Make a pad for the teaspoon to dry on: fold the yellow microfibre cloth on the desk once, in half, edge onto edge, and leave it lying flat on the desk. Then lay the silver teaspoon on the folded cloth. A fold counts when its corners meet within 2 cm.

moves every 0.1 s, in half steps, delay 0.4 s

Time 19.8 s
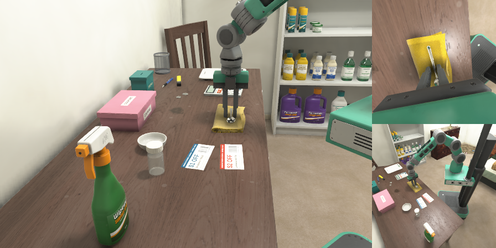C525 R534612495500600500598500482019e593484454

R500422500
R500412500500500500540
R500414500500500500538
R500430500498500499534
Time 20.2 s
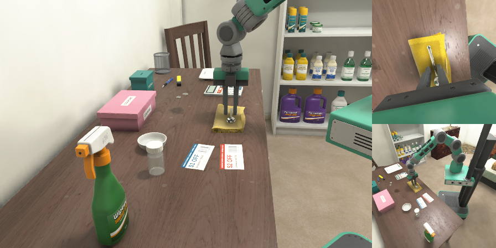C525 R534608495500600500598500482019e594482453

R500452500
R500470500
R500484500
hold
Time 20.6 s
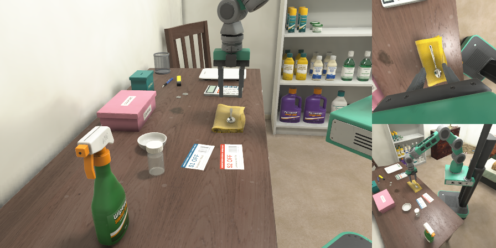C525 R534592495499600500598501482055e600476449

hold
hold
hold
hold
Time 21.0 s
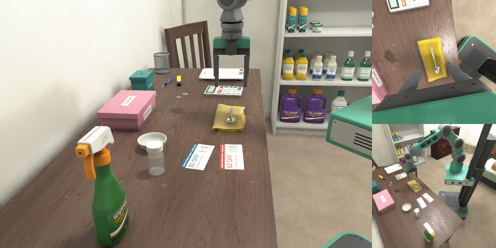C525 R534584495500600500598500482080e602474448

hold
hold
hold
hold
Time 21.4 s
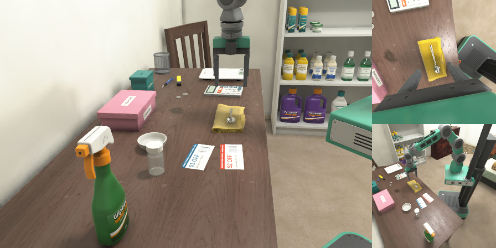C525 R534584495500600500598500482080e602474448

hold
hold
hold
hold
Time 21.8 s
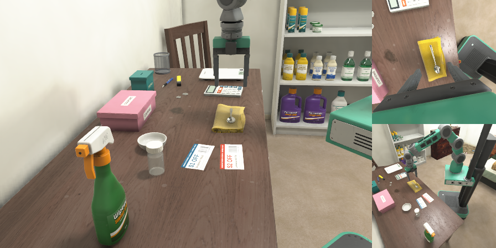C525 R534584495500600500598500482080e602474448

done
